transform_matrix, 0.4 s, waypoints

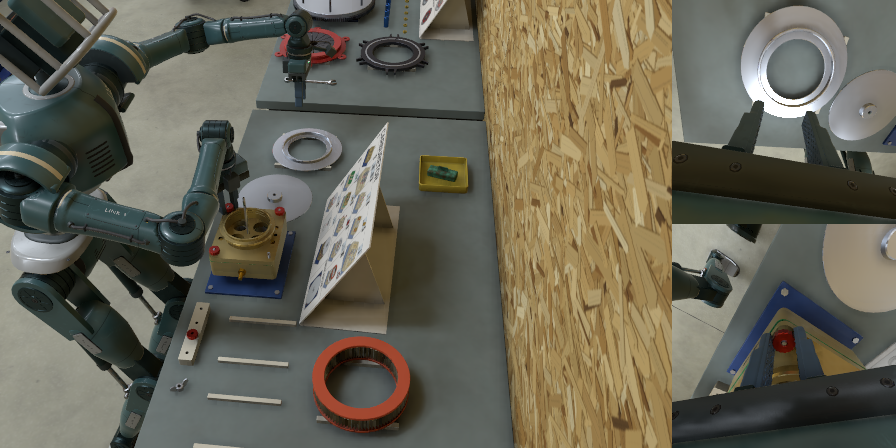R 348 54 933, 0 0 -100, 67 74 0, 23. L 456 472 973, 0 -18 -98, 2 -98 18, 43. Base. Camera 769 -1126 2019, -10 72 -68, 99 12 -1
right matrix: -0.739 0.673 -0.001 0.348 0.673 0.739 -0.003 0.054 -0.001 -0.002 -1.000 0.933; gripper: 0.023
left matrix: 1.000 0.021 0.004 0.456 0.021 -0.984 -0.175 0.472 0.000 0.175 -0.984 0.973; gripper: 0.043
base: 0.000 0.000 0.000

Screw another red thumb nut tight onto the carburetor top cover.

right matrix: -0.437 0.900 0.007 0.349 0.900 0.437 -0.003 0.054 -0.005 0.005 -1.000 0.934; gripper: 0.038
left matrix: 1.000 0.021 0.004 0.456 0.021 -0.984 -0.175 0.472 0.000 0.175 -0.985 0.973
